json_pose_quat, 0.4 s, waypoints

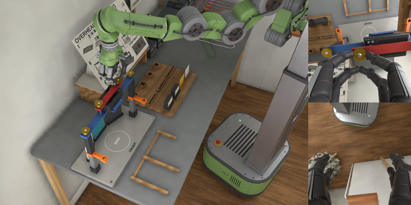R 84 -367 70, 0 0 -100, 98 17 0, 126, tips 18 -74 147, 18 74 147, -18 74 147, -18 -74 147. L 369 716 322, 0 0 -100, -16 99 0, 22, tips 18 18 146, 18 -20 146, -18 -6 142, -18 6 142. Base. Camera -343 1253 1133, 46 -50 -73, -73 -69 0
{"right": {"position": [0.084, -0.367, 0.070], "rotation": [0.001, -0.643, -0.766, 0.002], "gripper": 0.126, "thumb": [0.018, -0.074, 0.147], "index": [0.018, 0.074, 0.147], "middle": [-0.018, 0.074, 0.147], "ring": [-0.018, -0.074, 0.147]}, "left": {"position": [0.369, 0.716, 0.322], "rotation": [0.000, -0.079, 0.997, 0.002], "gripper": 0.022, "thumb": [0.018, 0.018, 0.146], "index": [0.018, -0.020, 0.146], "middle": [-0.018, -0.006, 0.142], "ring": [-0.018, 0.006, 0.142]}, "base": [0.000, 0.000, 0.000]}

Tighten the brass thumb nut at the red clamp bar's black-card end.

{"right": {"position": [0.084, -0.368, 0.070]}, "left": {"position": [0.364, 0.700, 0.322], "rotation": [-0.002, 0.381, 0.925, -0.001], "gripper": 0.007, "thumb": [0.018, 0.004, 0.141], "index": [0.018, 0.000, 0.139], "middle": [-0.018, 0.001, 0.139], "ring": [-0.018, -0.001, 0.139]}}
